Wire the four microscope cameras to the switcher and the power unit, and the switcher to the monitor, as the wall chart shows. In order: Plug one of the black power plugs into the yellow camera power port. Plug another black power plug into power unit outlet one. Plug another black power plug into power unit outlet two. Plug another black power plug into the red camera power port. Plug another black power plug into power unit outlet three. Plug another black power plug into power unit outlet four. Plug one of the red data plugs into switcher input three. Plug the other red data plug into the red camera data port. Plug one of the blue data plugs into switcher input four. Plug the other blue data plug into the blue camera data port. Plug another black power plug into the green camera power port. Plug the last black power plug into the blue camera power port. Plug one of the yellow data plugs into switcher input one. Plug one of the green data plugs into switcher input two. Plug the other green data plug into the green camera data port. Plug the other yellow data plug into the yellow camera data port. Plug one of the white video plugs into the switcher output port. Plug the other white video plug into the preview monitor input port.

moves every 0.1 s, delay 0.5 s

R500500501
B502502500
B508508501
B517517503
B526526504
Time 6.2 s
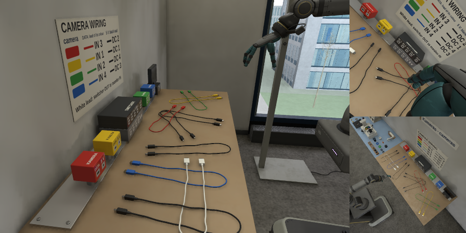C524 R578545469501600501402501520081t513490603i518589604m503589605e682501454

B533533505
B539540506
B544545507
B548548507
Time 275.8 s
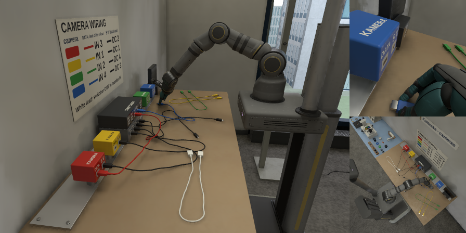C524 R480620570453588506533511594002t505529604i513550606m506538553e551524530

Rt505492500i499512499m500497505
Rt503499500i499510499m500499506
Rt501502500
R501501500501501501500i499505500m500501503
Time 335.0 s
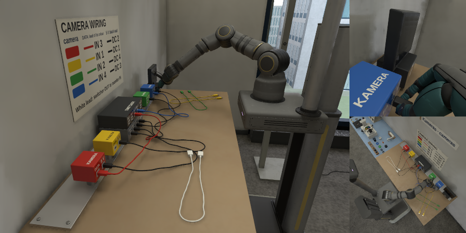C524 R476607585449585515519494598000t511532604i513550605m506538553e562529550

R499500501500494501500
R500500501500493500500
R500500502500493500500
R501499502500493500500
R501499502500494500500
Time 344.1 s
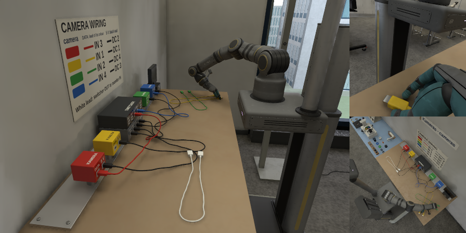C524 R568621593554582517528501404010t514523604i513556605m506536562e583546568

Rt500510497i502489496m500500499
Rt501519493i503481492m500500497
Rt502525490i504477489
Rm500500497
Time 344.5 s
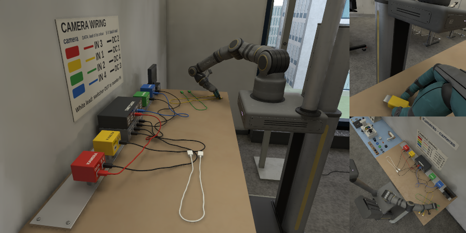C524 R568621593554582517528501404006t514526605i513552606m506536562e583546568

Rm500500497
R500497499
R499492497m500500497
R497485491500499500500t501521492i502480491
R494481482500498500500t501514495i501487495m500500497
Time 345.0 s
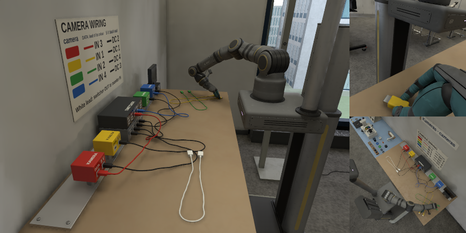C524 R568621593554582517528501404004t514527604i513550605m506536560e583546568

R491479472500497500500t501511497i499490497
R489481464500496500500t503511497i498489496m500501498
R488483458500495500500t504511497e505475496
R487487455500495500500t503513496i502486495
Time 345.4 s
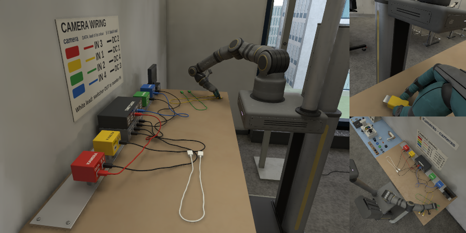C524 R568620593554583517528501404003t513527604i515550605m506536556e584544568

R487491454500495500500t503516495i503484494
R487494453500495500500t501518493i503482492
R487496452500495500500t501516494i503484493
R488497452500495500500t501518493i503482492
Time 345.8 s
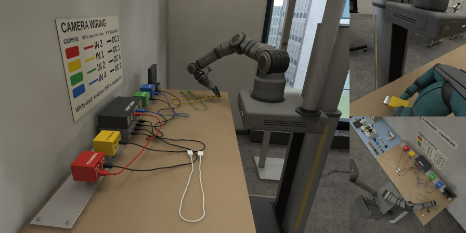C524 R565614585553583519532501405004t513527604i513551606m506537553e585536567

R488497452499495500500t501516494i503484494m500501499
R488498452499495500500t500511497i502490497
R489498452499494500500
R489498452500494500500i502489496e487497493
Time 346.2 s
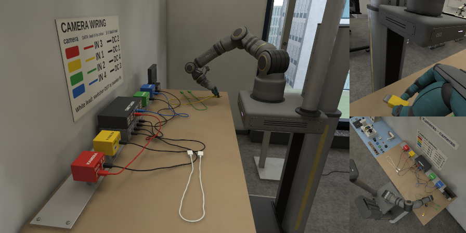C524 R561611571552583522537502407004t514527604i513550605m506537553e584531565

R489498452500494500500
R489497452500493500500
R488497453499492500500
R487497453499490500500
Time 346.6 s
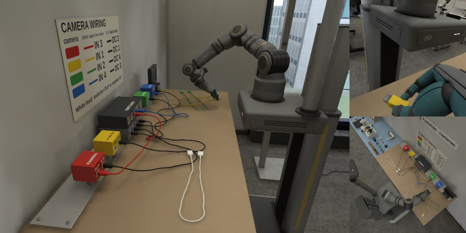C524 R558611558551583525542502409004t514527604i513551605m506538552e582528563

R487498453500489500500
R487497453500489500500
R487497453500489500500e474505483
R487497453500489500500e474507482
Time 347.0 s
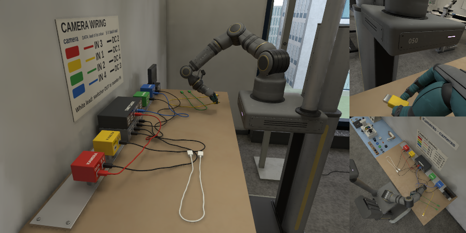C524 R555610544549582528548502412005t514527605i514550605m506538552e578527561

R487497453499489500500
R487497453499488500500
R488497455499489500500
R489497459500490500500
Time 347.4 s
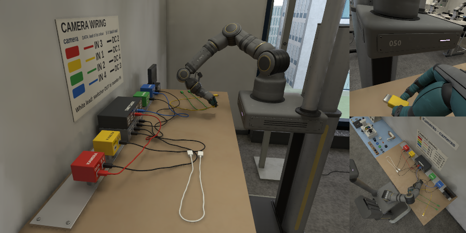C524 R550609528545582534558502419005t514527605i514550605m506538552e568527555

R491497466500492500500
R493498474500494500500
R495498483
R497499490
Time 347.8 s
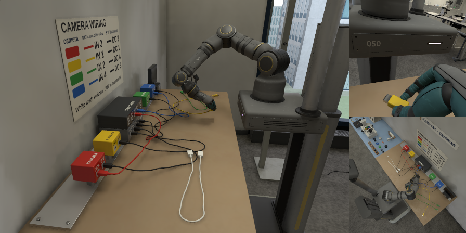C524 R546609514541582539568501427005t514527605i514550605m506538552e560530548

hold
hold
hold
hold
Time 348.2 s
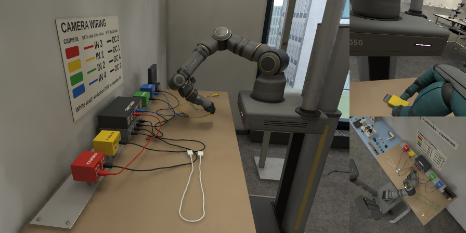C524 R543608504537582543574501433005t514527605i514550605m506538552e554531542

hold
hold
hold
hold
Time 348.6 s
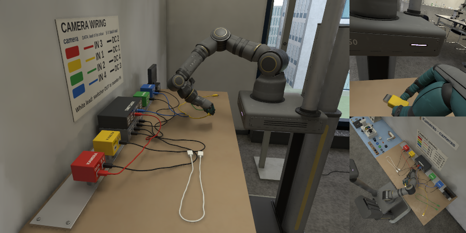C524 R543608502537582543574501433005t514527605i514550605m506538552e554531541

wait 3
B503501500
B514504500
R499500501500499500500 B528509500
B537512500
R497501500 B534511500
B522507500
hold
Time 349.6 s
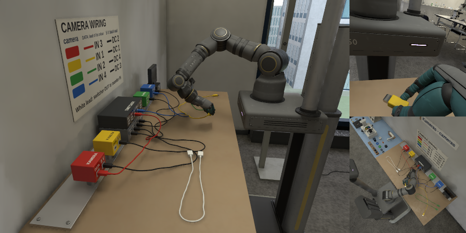C524 R542608502537583543574501433005t514527605i514550605m506538552e552531541

hold
hold
hold
hold
